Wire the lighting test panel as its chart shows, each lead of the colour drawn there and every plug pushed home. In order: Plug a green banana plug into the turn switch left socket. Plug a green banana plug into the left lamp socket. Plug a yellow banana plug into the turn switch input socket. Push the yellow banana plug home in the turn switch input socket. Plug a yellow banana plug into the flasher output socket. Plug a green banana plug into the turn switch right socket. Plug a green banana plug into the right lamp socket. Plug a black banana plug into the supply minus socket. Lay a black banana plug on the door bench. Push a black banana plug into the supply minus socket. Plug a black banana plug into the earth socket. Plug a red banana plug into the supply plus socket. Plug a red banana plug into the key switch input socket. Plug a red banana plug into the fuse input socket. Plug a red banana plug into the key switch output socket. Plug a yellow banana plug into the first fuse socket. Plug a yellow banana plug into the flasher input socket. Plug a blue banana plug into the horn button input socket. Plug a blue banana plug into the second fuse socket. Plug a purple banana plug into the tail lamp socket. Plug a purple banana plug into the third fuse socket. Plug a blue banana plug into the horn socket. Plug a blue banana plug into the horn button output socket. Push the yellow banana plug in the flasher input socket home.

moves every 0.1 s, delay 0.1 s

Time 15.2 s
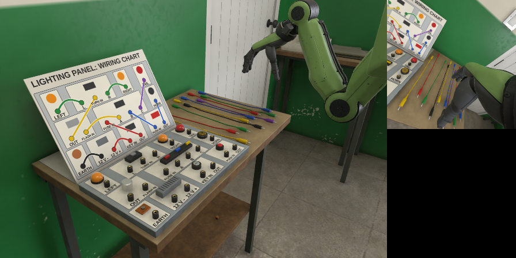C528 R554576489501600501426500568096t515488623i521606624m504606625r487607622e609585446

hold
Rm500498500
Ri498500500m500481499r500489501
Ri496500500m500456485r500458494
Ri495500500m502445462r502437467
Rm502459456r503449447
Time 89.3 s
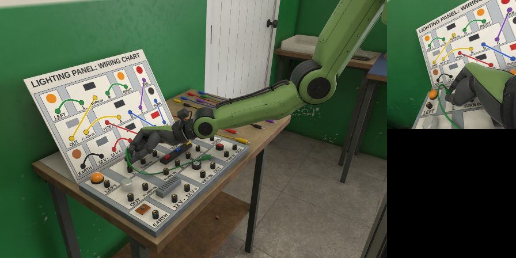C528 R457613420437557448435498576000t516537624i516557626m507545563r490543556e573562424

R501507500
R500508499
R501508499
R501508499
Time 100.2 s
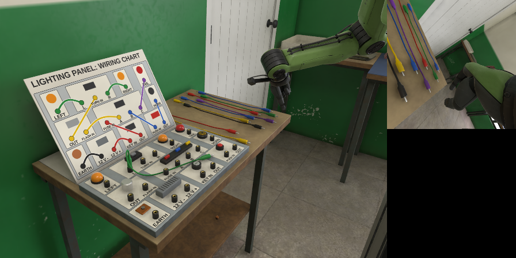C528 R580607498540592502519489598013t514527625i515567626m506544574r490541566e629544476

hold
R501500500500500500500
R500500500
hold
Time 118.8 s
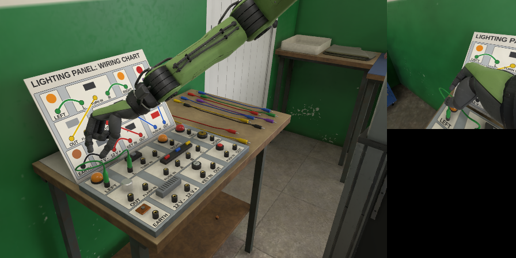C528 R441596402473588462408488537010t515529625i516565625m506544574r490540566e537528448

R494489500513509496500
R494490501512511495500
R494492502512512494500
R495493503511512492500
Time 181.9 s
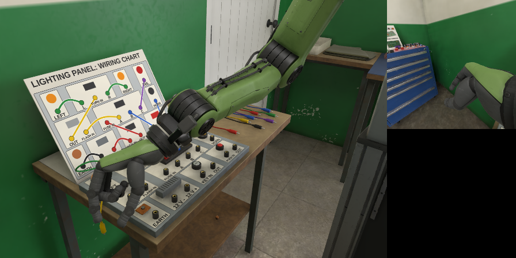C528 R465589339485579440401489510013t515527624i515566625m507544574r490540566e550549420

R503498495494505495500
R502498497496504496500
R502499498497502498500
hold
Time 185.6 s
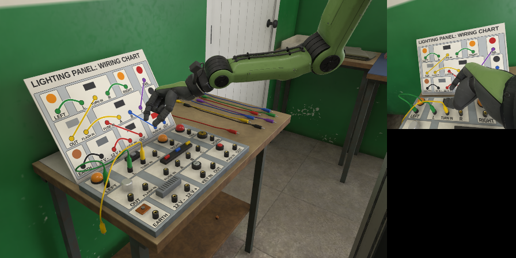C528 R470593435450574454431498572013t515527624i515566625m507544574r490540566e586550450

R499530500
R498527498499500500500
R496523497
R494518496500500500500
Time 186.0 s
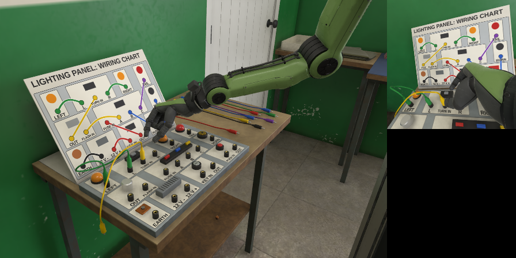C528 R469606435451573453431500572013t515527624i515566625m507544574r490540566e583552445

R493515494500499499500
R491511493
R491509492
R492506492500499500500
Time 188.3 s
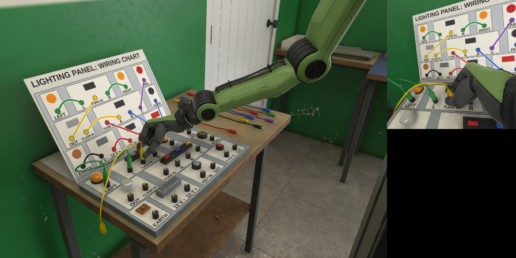C528 R463614429452573452430501571004t515531625i516557626m507544574r490540566e573552437

Rt503522492i504480491m500500497r500500497
Rt503527488i505474487m500500497
Rt503526489m500500497r500500497
Ri505474487m500500497r500500497
Rm500500497
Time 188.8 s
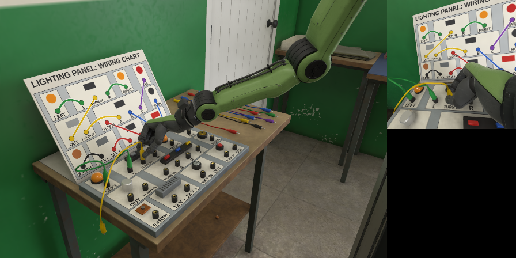C528 R463615429452573452430501571001t515534624i516555625m507544571r490540563e573552437

R500499500m500500497r500500497
hold
Rm500500497r500501497
hold
Rm500500497r500501498
hold
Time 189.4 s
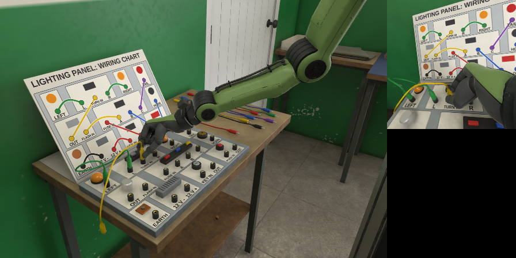C528 R463615429452573452430501571001t515534624i517555625m507544565r490541557e573552437

R500498500
R501498500m500501498r500501499
R501497500
R501495500
R501494500
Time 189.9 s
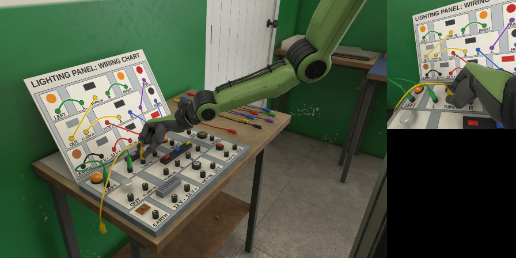C528 R463614429452573452430501571001t514534624i517555625m507545563r490542556e574552438

R500493500
R500493500
R500494500
R501495501t506526489
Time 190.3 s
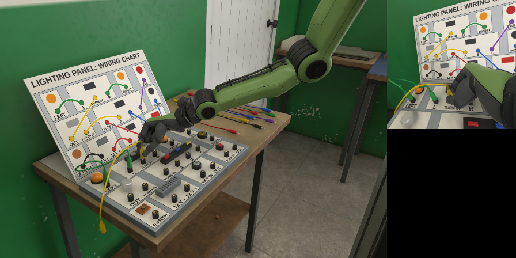C528 R463613429452573452430501571001t514534624i517555625m507545563r490543556e574552438

hold
hold
hold
hold
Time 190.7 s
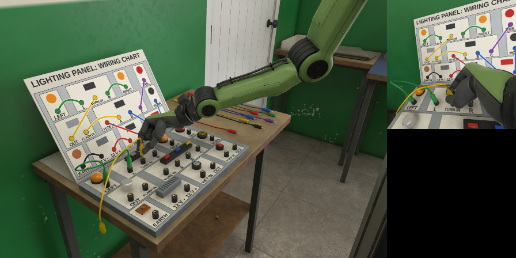C528 R463612430452573452430500571001t515534624i517555625m507545563r490543556e575552438

hold
hold
R501502500
hold
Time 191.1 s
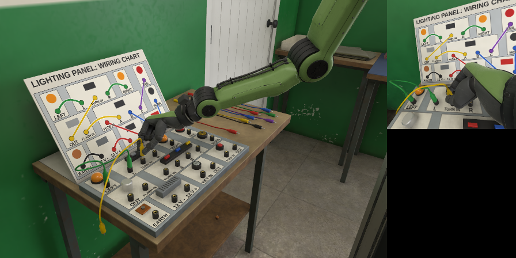C528 R463612430452573452430500571001t515534624i517555625m507545563r490543556e575552438

hold
hold
hold
R500499500
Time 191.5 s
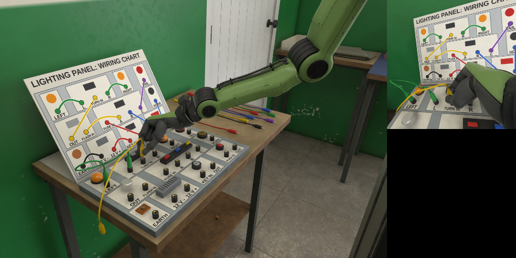C528 R463612430452573452430501571001t515534624i517555625m507545563r490543556e575552438

R500497500
R499492500500501499500
R499486500500501498500
R499480498500501497500
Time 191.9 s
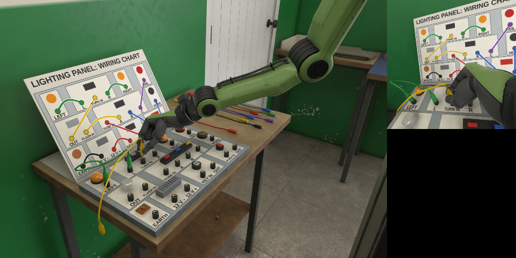C528 R463611430452574452430501571001t515534624i517555625m507545563r490543556e575552439

R499476495
R499471491500500499500
R499467488
R497465486500499500500
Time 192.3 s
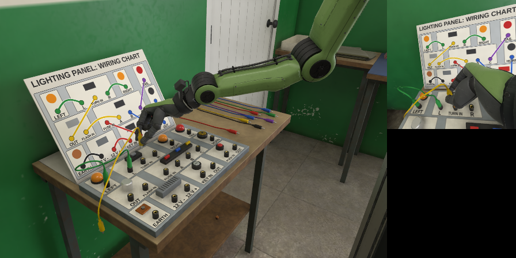C528 R463601428454575453431503572001t515534624i517555625m507545563r490543556e577552440

R496465484
R496465483500498501500
R496466483
R495469483500498501500
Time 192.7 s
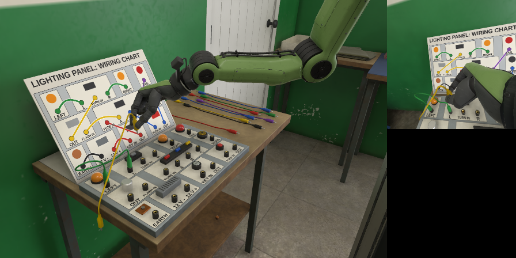C528 R461586422454575452430502571001t515534624i517555625m507545563r490543556e577552439

R495471484
R495474486500499501500
R495476489500499501500
R494477490500499501500
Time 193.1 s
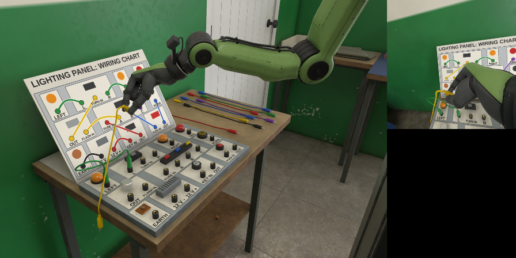C528 R459574416455575452428502570001t515534624i517555625m507545563r490543556e574552436

R494479490
R495480491
R496481491500499500500
R496481492t505522491
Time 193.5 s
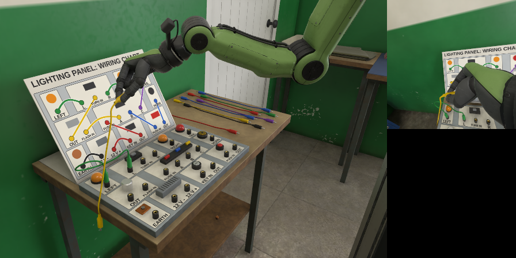C528 R456565412455575451427502569000t515537623i517552624m507545562r490543556e570551433

R497483492500499500500t502520491i503482490
R497484492
R497484492500499500500t500499502i499504503m499499512r500498510
R497484493t501499503
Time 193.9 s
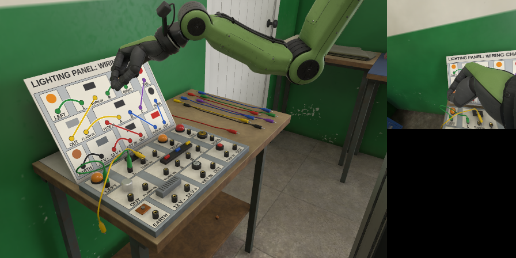C528 R455557409455574450427501568000t514541622i518548622m507545562r490543556e566551430

R496483493500499500500i499502502
R497484493t501503501m500500503
R497486494500499500500t501509497i501492497m501500500r500499500
R498488495t503520492i504480492m500500497r500500497
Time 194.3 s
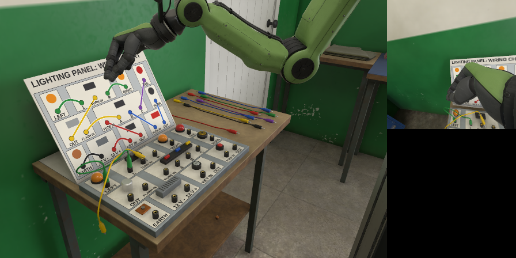C528 R453550406456574450426501567000t514540625i517552626m506544574r490541566e562549428

R499490496t504528486i506472485
R499493497m500500497r500500497
Rt505525489i505475488m500500497r500500497
R500499499500500500500t506527487i505474486m500500497
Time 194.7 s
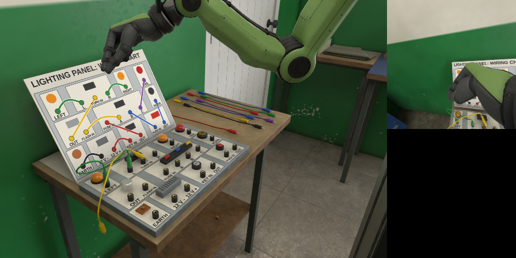C528 R453546404457574449425501566000t512543623i517549625m506544571r490540563e559548426

Rm500500497r500500497
Rt504501501i500502501m500500497r500501498
Rt505503500i500501500m500500501r500501501
Rt505506499i500497499m500500503r500500503
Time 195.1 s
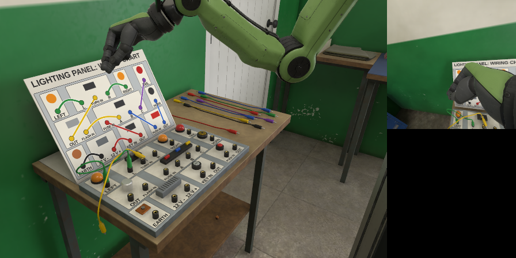C528 R453545404457574449425502566000t510543624i518548625m506544567r490541559e559548426

Rt504506499i500496499
Rt503502500i499501500m500500503r500499503
R499500501t504509498i501495498
Rt503504499i500499500m500500502r500500502
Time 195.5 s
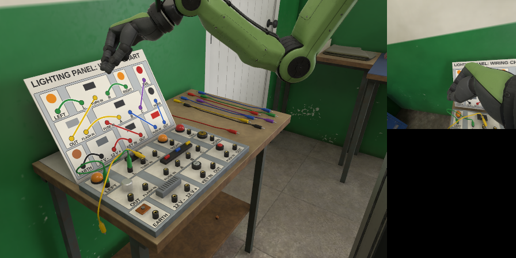C528 R453545404457574449425502566000t512540625i517550625m506544571r490540563e559548426

Rt503503499i500501500m500500502
Rr500500502
Rt503504499i500499500
Rt503503499i500501500m500500501
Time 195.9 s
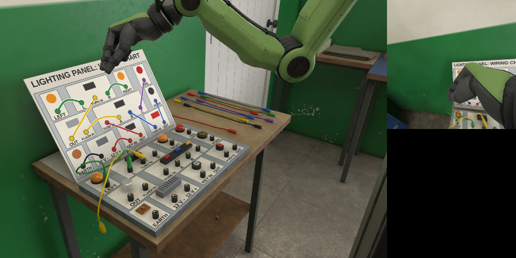C528 R452545404456574449425501566000t512540625i517550625m506544573r490540565e559548426

Rt503506499i500499500
Rt506530486i505472486m500500497r500500497
Rt506531486i506471485
R500504499t505525489i504476488m500500497r500500497e500505500
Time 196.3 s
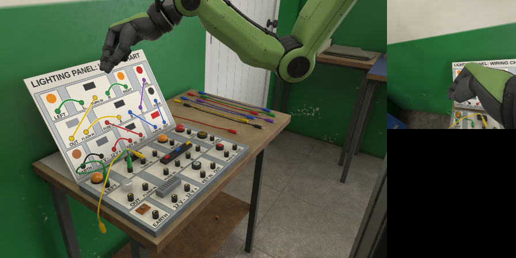C528 R452545404456574449425501566000t511543624i517550625m506544572r490540564e559548426

R500512499t505505499i500497499m500500497r500500497e500513500
R500520500t506505499i500496499r500501498e501520500
R500524500t508520492i503481491m500500497r500501498e501522500
R500523500t507519493i504481492r500501498e501522500
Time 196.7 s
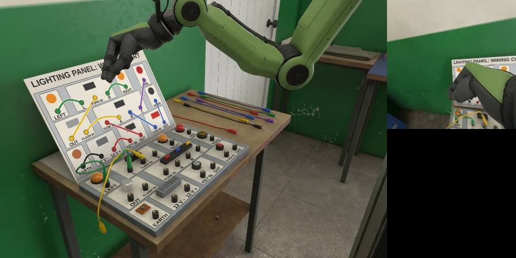C528 R452552404456574449425501566000t510543624i517551625m506544569r490541561e559553426

R500517500t507520492i504481491m500500498e499520500
R500508500t506504499i500497499
Rt506499501i499502501m500500503r500499502
Rt508520492i503482492m500500503
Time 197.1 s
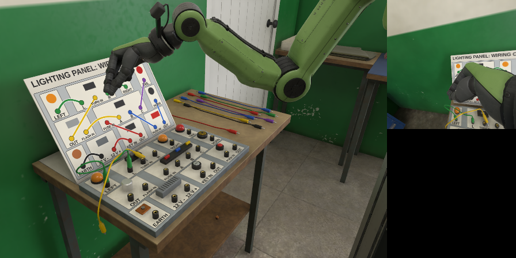C528 R452558404456574449425501566000t509543624i517550625m506544567r490541559e559561426

Rt506515495i502486495m500500501r500500501
Rt505501500i500501500m500500501r500500501
Rm500500502r500500502
Rm500500504r500500503
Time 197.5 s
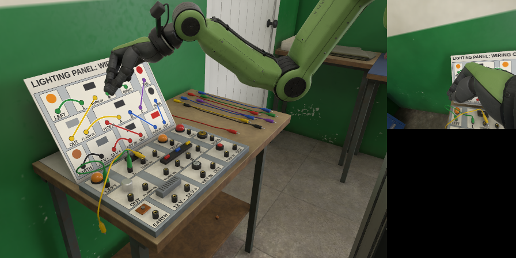C528 R452558404456574449425501566000t509541625i517548624m506544569r490541561e559560426

Rr500500503 B500500502
Rm500500503r500500503 B500500510
B500500525
R500500498 B500500540
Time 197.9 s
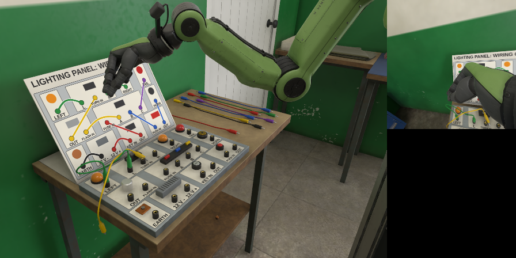C528 R452558401457574448424501565000t510540625i517548625m506544573r490541565e558560426

B500500553
R500500498 B500500562
R500500499 B500500570
R500500499 B500500574
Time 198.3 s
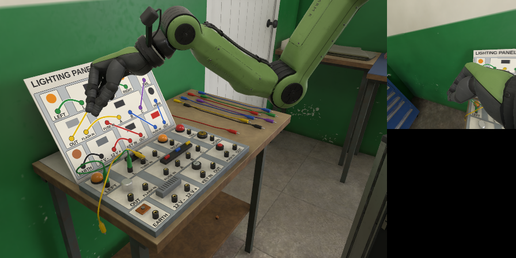C528 R451558373467574442414502551000t510540625i517548625m506544574r490541566e552560416

B500500575
B500500572
B500500567
B500500558
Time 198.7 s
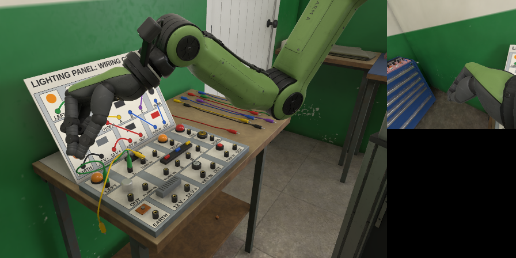C528 R457558337480574436405502531000t510540625i517548625m506544574r490541566e546560401

B500500547
R500500501 B500500535
B500500521
R500500501
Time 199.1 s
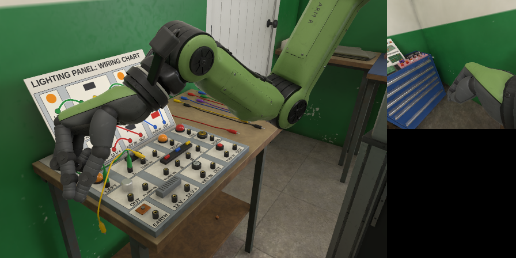C528 R464558316489574434402502519000t510540625i517548625m506544574r490541566e544560390

R500500502
hold
hold
hold
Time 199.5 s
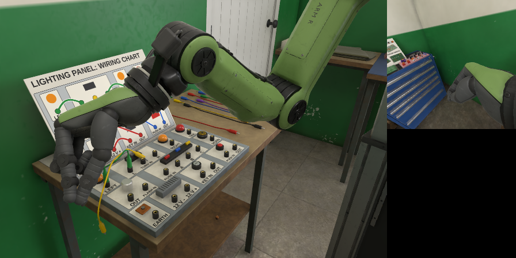C528 R464558316489574434402501519000t510540625i517548625m506544574r490541566e544560390

hold
R500500500
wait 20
Ri499502501
R498502503501501499500
R496505508503502498500
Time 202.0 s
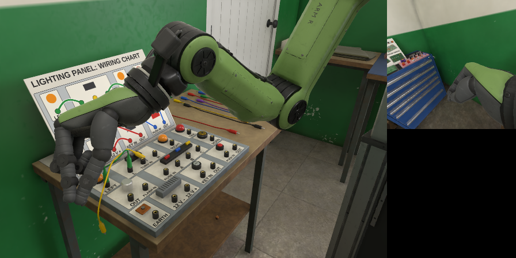C528 R464558316489574434402501519000t510540625i517549625m506544574r490541566e544560390

R492509515506503495500t505501500i500502501
R489513522509505493500t504499500i499503501
R486516528511507491500t504495500i499507500
R485519532512508490500t502498500i499503500
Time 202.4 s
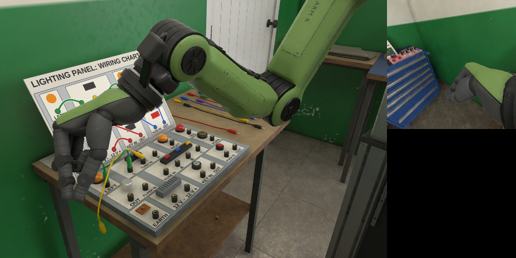C528 R461562322490580441403506524000t513540625i517552626m506544574r490541566e540559392

R485519534512509490500t501494499i499507499
R486517535512510489500t500498500i499503500
R488514535511511489500t500494500i499506500
R489514536511511489500t500496500
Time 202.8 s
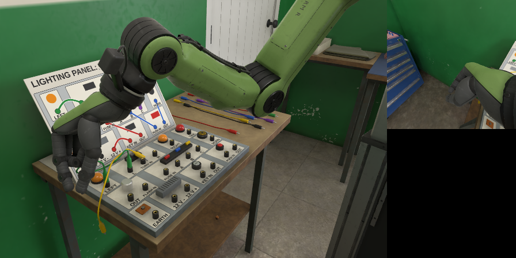C528 R455571337497590457409515538001t515535624i516558625m506544574r490541566e533555396

R490514537511511490500t500495500i499505500
R491514537510512490500t500498500
R491512538510512490500t501497500i500503500
R492512539510512490500t500498500
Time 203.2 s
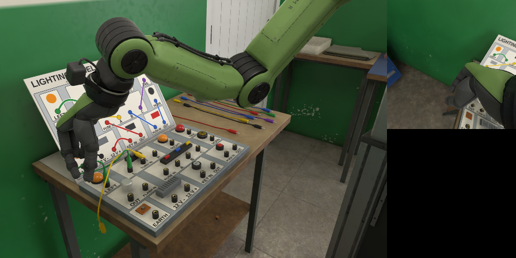C528 R451578353506595470420522556008t515531624i515563626m506544574r490541566e527551399

R494512538509513490500
R495511538509513490500
R496511540509513491500
R497510540509513491500
